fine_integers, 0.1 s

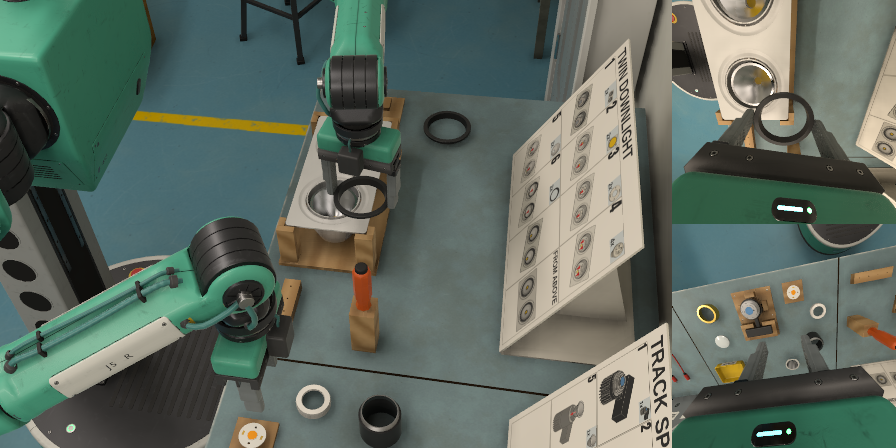R 501 -472 1033, 0 1 -100, 0 100 1, 50. L 546 -81 946, 0 0 -100, 98 -17 0, 86. Base. Camera 738 -957 1868, -18 65 -74, 98 19 -6
50114,-47206,103289,-4,31412,100,4971,54619,-8056,94599,24043,20176,44,8590,0,0,0

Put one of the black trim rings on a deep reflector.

50117,-47203,103289,-3,31410,91,4971,52173,-6327,94208,24087,20219,-3,7964,-2,12,-2
